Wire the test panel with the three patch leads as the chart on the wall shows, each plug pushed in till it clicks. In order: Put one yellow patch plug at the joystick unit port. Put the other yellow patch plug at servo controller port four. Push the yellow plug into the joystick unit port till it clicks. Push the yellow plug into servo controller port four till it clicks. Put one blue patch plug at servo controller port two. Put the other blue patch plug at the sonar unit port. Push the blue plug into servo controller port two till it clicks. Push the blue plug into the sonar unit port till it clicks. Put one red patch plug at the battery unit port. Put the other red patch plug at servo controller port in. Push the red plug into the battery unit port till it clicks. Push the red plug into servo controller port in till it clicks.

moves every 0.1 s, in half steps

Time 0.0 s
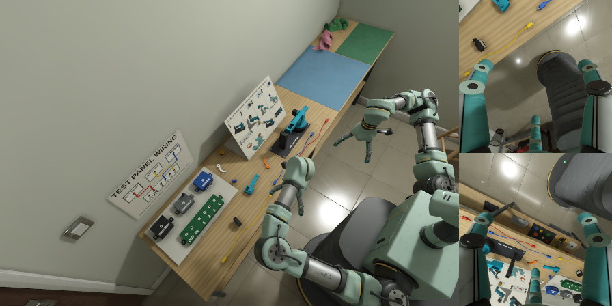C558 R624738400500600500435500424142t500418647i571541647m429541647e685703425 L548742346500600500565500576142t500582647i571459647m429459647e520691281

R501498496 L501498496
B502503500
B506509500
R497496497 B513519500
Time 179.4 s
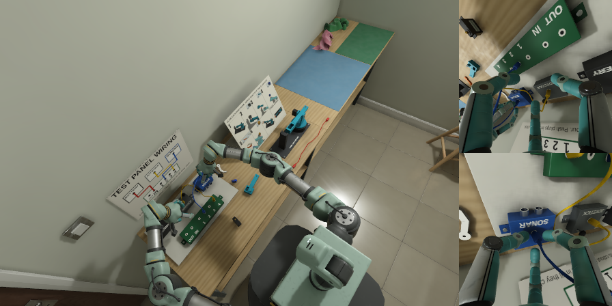C558 R442792396465593487414463466028t500480646i520511646m480511645e530736379 L424778342526593526434537435059t500538647i532481647m468481647e431728259

R503500497m502500501
R504508499i498499500
R504514499m502499500
R504516499
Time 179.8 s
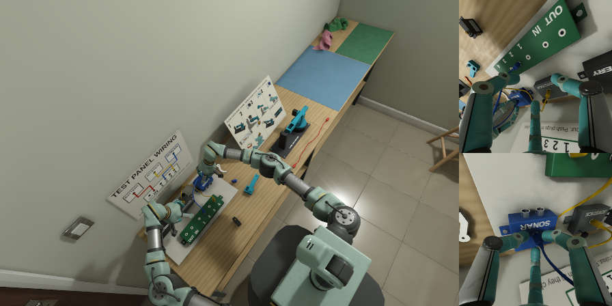C558 R442794396465593487414463466026t500479646i518510646m482511646e529737379 L424778342526593526434537435059t500538647i532481647m468481647e431728259

hold
R503502497
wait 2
Ri492496501m508496501
hold
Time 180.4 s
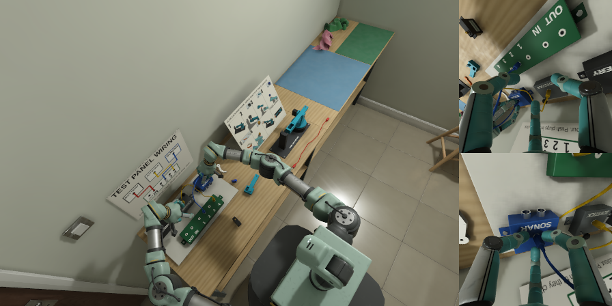C558 R442795396465593487414463466023t500480646i517510647m483510647e529738379 L424778342526593526434537435059t500538647i532481647m468481647e431728259

Ri492496500m508496500
Ri491494498m508495498
Ri491495498m510494497
Ri490495498m511495497
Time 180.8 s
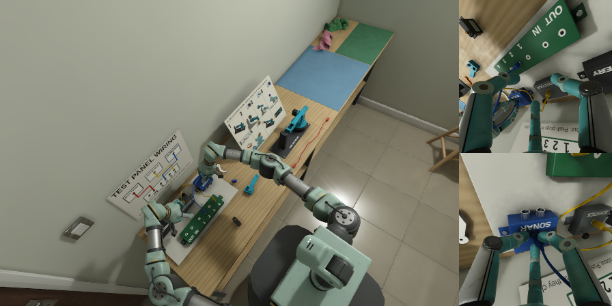C558 R442794396465593487414462466016t500480646i512506649m488506649e529738379 L424778342526593526434537435059t500538647i532481647m468481647e431728259

Ri488495496m513495496
Ri484495493m516495493
Ri483495492m519495491
Rm520497490
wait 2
R506498498
R506496498
R508492498
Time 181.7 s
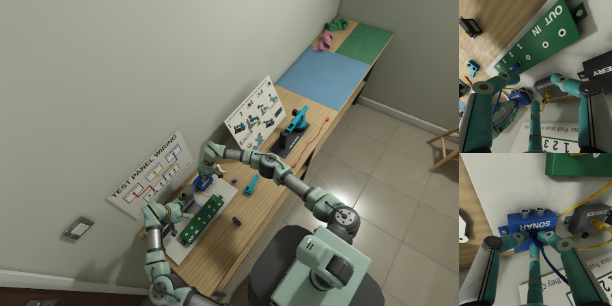C558 R441794396465593487414462466014t500480646i512505650m489505649e529738379 L424778342526593526434537435059t500538647i532481647m468481647e431728259

R507490496
hold
R505490496
hold
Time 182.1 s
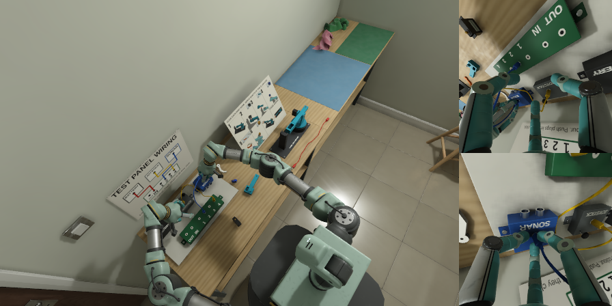C558 R442794396465593487414463466014t500480646i512505650m489505649e529737379 L423779342526593526434537435059t500538647i532481647m468481647e430728259

hold
R506490498i487496494m504499498 L511496488499500502500
R506488498i495499498m501500499 L518496476495498506500
R506484498t500499500i501500500m500501500 L526492461490498509500
R508480498t500497500i503501500m500501499 L531490451487496512500
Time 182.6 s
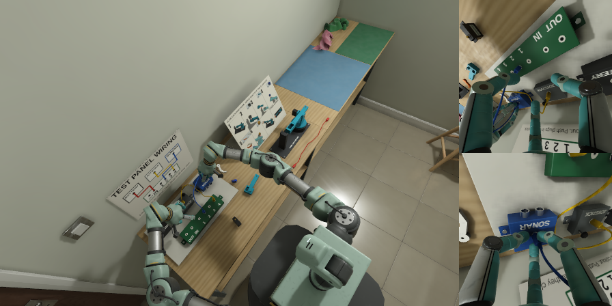C558 R442793396465593487414463466016t500479646i513504650m486505650e529737379 L426778338523594524433533434059t500538647i532481647m468481647e429727255

R517478501t500496500i503502500m499502499 L536488447486496515500
R531476505t500495500i504503499m497502499 L538490445484496515500
R550470512500498500500t500489500i513509498m487509498 L538492445482496516500
R563460514501496498500t500482500i518512497m482512498 L538494447480496517500
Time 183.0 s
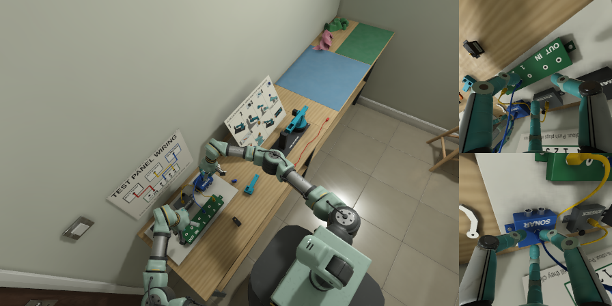C558 R446789397465593487414463465029t500472646i518508649m482508648e535736383 L431777328514598515432520429059t500538647i532481647m468481647e427724249

R574456511501494498500t500486500i514510498 L541494450479496519500
R579454505503492495500t500495500m492506499 L543498456477496522500
R582456500505490494500t500502500i502503500 L540502461477496522500
R582458496504488493500t500505500 L540504465477498522500
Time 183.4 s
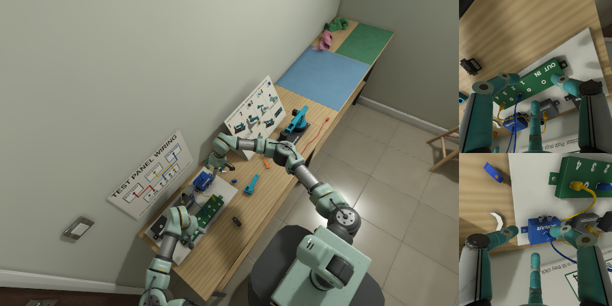C558 R459781399468594487415465461058t500460646i532518647m469518646e547732391 L438777320501600502433502426059t500538647i532481647m468481647e427719249

R583464490505486490500 L538504466477498520500
R583466483505486490500t500502500 L538504467475498520500
R581468477505484490500 L538506467475498520500
R580472474505484490500 L538506467475498522500
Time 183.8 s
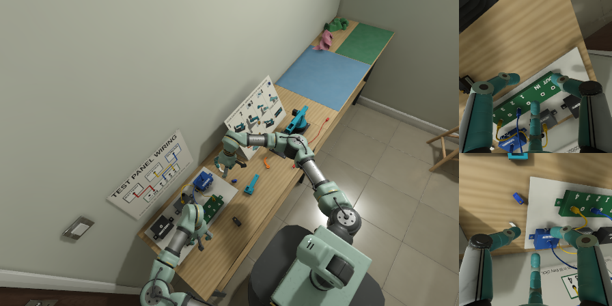C558 R474775397474596488417472453056t500464646i531518647m468518646e560728396 L444778314488598487435482426059t500538647i532481647m468481647e429714255

R577472472505484490500 L536508468477498522500
R579472472507484489500 L535508471477498522500
R581472471507484489500 L532510474475498520500
R581472471507484489500 L530512476475498520500
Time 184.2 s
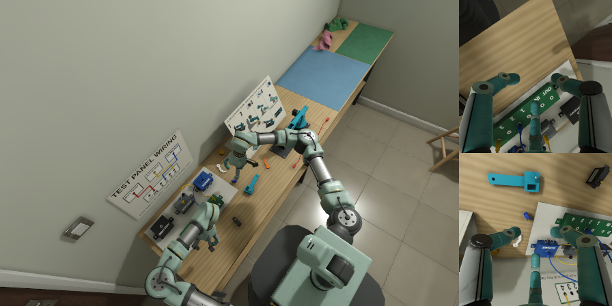C558 R489771393481598491420479443056t500464646i531518647m468518646e570724399 L450780308475593473439463429059t500538647i532481647m468481647e433711263

R581474469505486490500 L525512480475498520500
R580478467505486490500 L522512483477498520500
R580484461505486490500 L521512485477498520500
R577488458505484490500 L521514485475498520500
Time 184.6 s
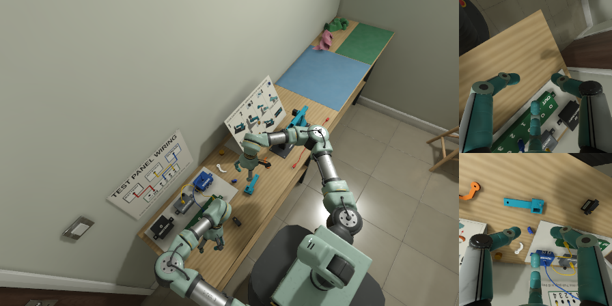C558 R503767387487599493425486436057t500464646i531518647m468518646e580720401 L454782305465584459446446436059t500538647i532481647m468481647e438710274

R576490454505486490500 L521514485475498520500
R576492454505486490500 L521514485475498520500
R578492453505486490500 L521514485477498520500
R576494454505486490500 L520514483477498520500
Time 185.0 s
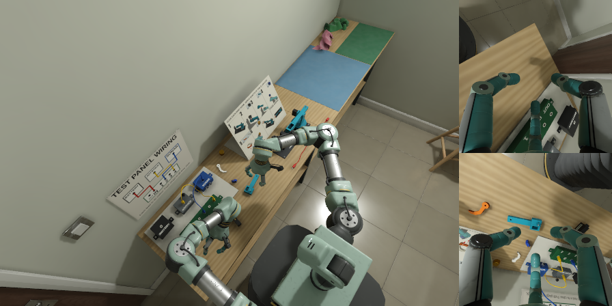C558 R517766380493600496430492429057t500464646i531518647m468518646e588718401 L458785303456571446455430445059t500538647i532481647m468481647e446710285

R574494455506486492500 L520514483477498520500
R570496456506486492500 L520514483477498520500
R561496461506488492500 L517512487480498517500
R547496469504492493500 L512508490485500513500
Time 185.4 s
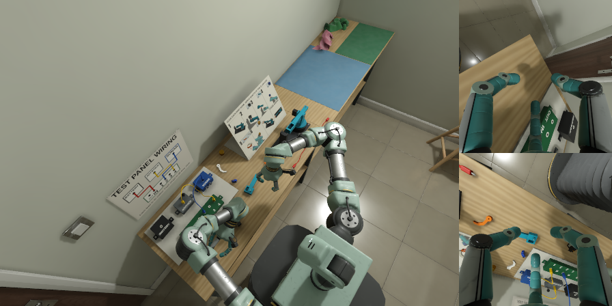C558 R530766372498600500436498423057t500464646i531518647m468518646e595717400 L461787300449557436464418455059t500538647i532481647m468481647e454713294

R527496479 L506504492492500509500
hold
hold
R499498498500498500500
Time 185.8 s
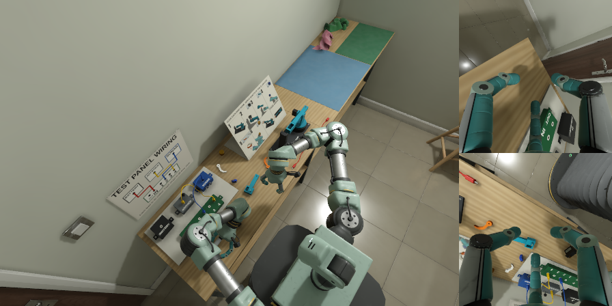C558 R534766370500600500438500422057t500464646i531518647m468518646e596716400 L462788299447553434468415459059t500538647i532481647m468481647e456714296

hold
hold
hold
B500497500
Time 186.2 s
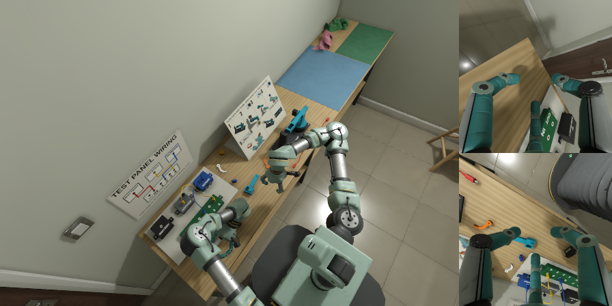C558 R534766370500600500438500421057t500464646i531518647m468518646e596717400 L462788299447553434468415458059t500538647i532481647m468481647e456714296

B500492500
B500486500
B499481500
B499475500
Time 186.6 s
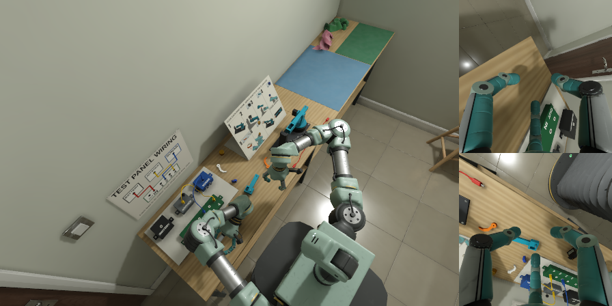C558 R538766375500600500438500421057t500464646i531518647m468518646e600717404 L465788304447553434467415458059t500538647i532481647m468481647e460714300

B499470500
B499464500
B499460500
B499455500
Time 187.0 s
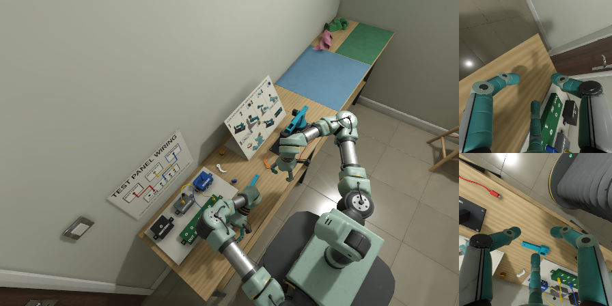C558 R548766386500600500438500421057t500464646i531518647m468518646e610717414 L476788315447553434468415458059t500538647i532481647m468481647e469714310

B499451500
B498446500
B498443500
B498440500
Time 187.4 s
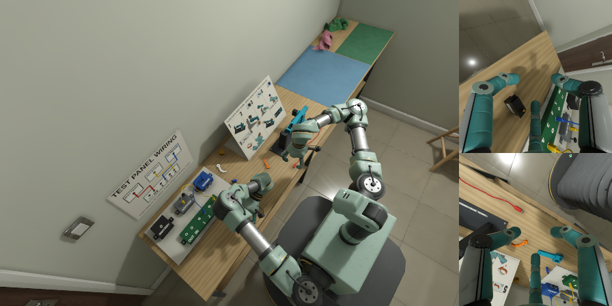C558 R563766403500600500438500421057t500464646i531518647m468518646e624717430 L491788332447553434468415458059t500538647i532481647m468481647e484714326

B498438500
B498435500
B498433500
B498432500
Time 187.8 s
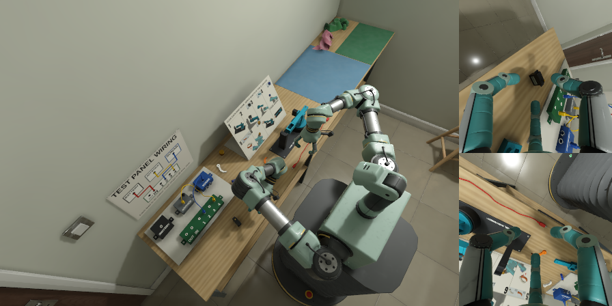C558 R582766423500600500438500421057t500464646i531518647m468518646e642717450 L509788352447553434468415458059t500538647i532481647m468481647e502714346

B498432500
B498431500
B498431501
B498432501
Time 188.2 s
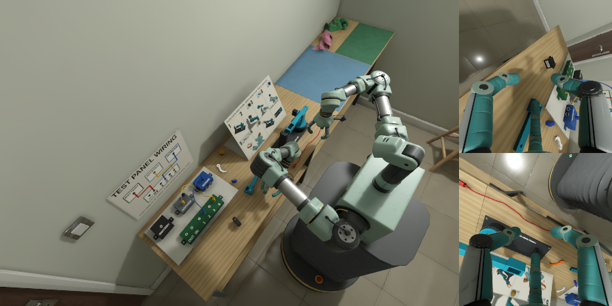C558 R601766444500600500439500421057t500464646i531518647m468518646e661717471 L529788373447553434468415458059t500538647i532481647m468481647e521714367

B498434500
B498435500
B498437500
B498440500
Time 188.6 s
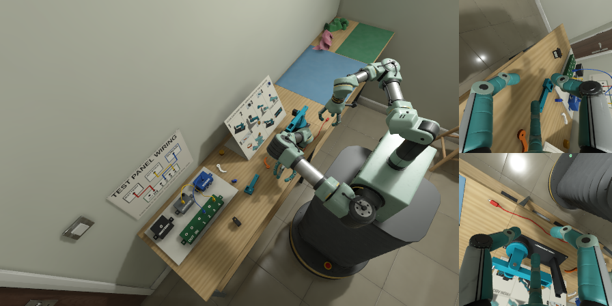C558 R619766464500600500439500421057t500464646i531518647m468518646e679717492 L547788393447553434468415458059t500538647i532481647m468481647e539714387

B499444500
B499447500
B499450500
B498455500
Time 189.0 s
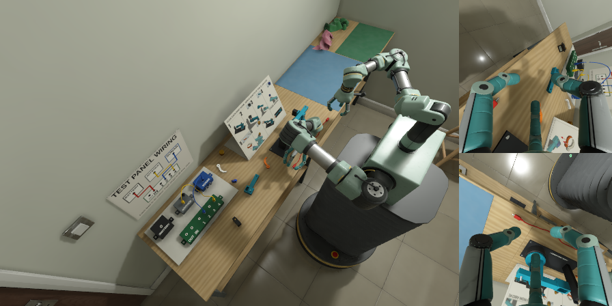C558 R633766480500600500439500421057t500464646i531518647m468518646e694716508 L561788409447553434468415458059t500538647i532481647m468481647e554714403

B499460500
B499464500
B499469500
B499475500
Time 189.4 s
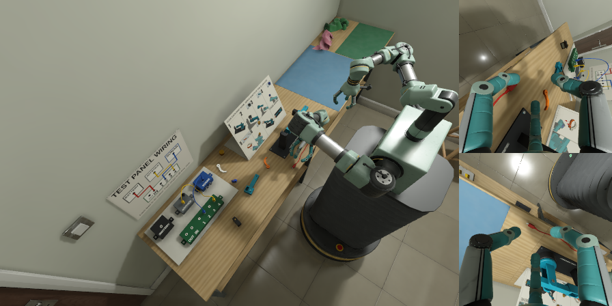C558 R643766491499600500439500421057t500464646i531518647m468518646e704716520 L571788420447553434468415458059t500538647i532481647m468481647e564714415

B499481500
B500486500
B500492500
hold
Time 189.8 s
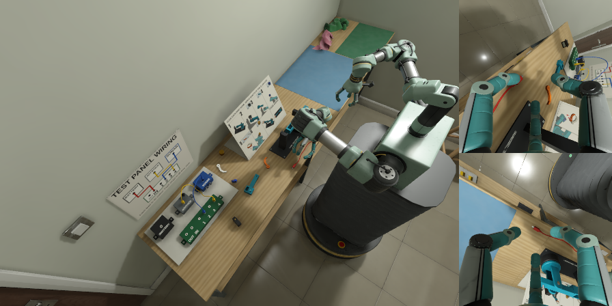C558 R646766495500600500439500421057t500464646i531518647m468518646e708716524 L574788423447553434468415458059t500538647i532481647m468481647e568714419

hold
hold
hold
hold
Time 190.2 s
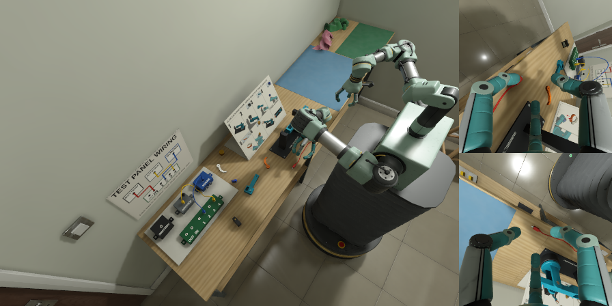C558 R646766494500600500439500421057t500464646i531518647m468518646e709716524 L574788423447553434468415458059t500538647i532481647m468481647e569714419

L501508498t500497500i498501500m502502500
L498518492t500488500i491506500m509506500
L494534487t500487500i490506500m510506500
L491544484500502500500t500489500i490506500m511506500
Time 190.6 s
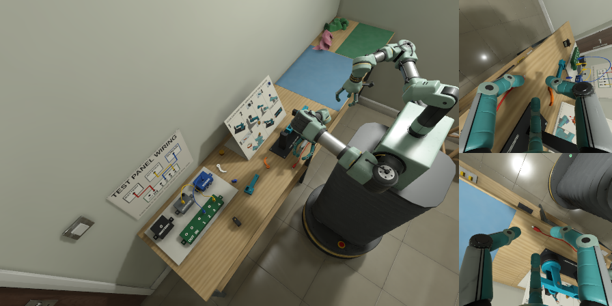C558 R646766494500600500439500421057t500464646i531518647m468518646e709717524 L573792422447553434468415458039t500526647i524486647m476486647e568717419

L491552484i496503500m505503500
L488554483t500499500
L485550479t500494497i493504497m507504497
L482544476t500499500i497501500m502501500
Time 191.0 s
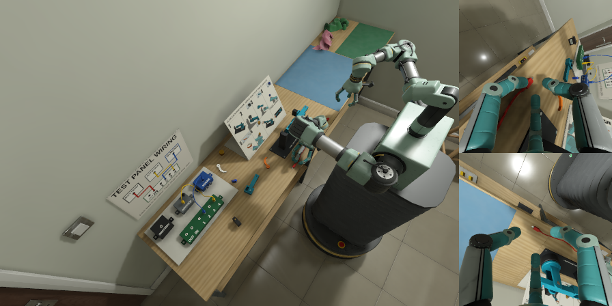C558 R646766494500600500439500421057t500464646i531518647m468518646e709717524 L571802419446552434467415459025t500520646i519490645m482490646e567725418

L483536478
L486526481i501499501
L493514490t500501500
hold
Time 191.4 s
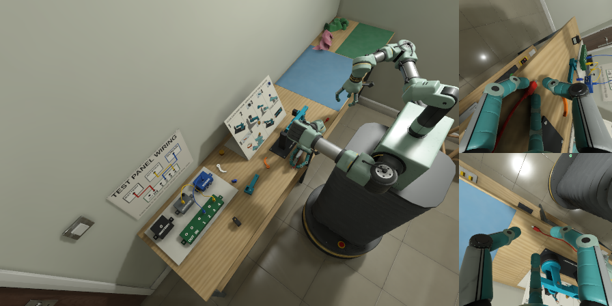C558 R646766494500600500439500421057t500464646i531518647m468518646e709717524 L569806417446552434468415459027t500522647i519490646m481490646e565729416

hold
Li501498501m499498500
hold
Li492503501m508503501
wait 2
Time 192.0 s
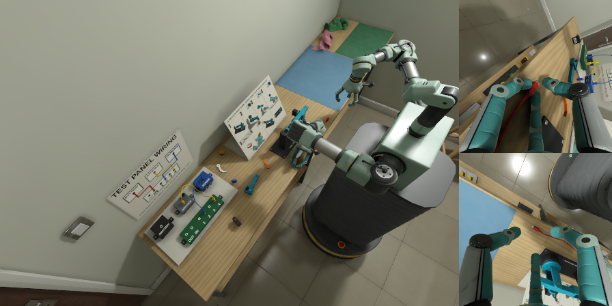C558 R646766494500600500439500421057t500464646i531518647m468518646e709717524 L569807417446553434467415459020t500522647i514493647m486492648e565729416

Li495501500m505501500
Li495501499
Li494501499
Li494501499
hold
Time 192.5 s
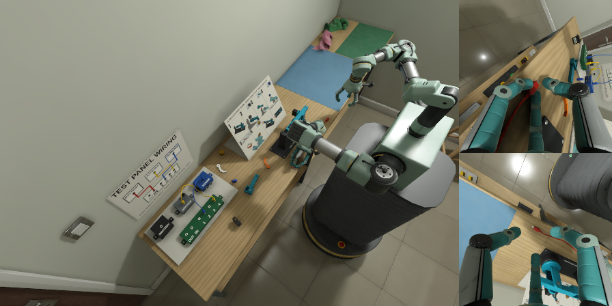C558 R646766494500600500439500421057t500464646i531518647m468518646e709717524 L569807417446552434467415459018t500522646i512494649m487493649e565729416

hold
hold
hold
Lt500489501
hold
